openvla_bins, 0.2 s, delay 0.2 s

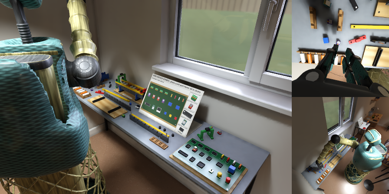R -488 -178 1713, 1 89 46, 53 38 -75, 24. Base. Camera 1515, -1 -88 -47

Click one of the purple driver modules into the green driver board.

127 148 140 128 129 129 55 128 128 128
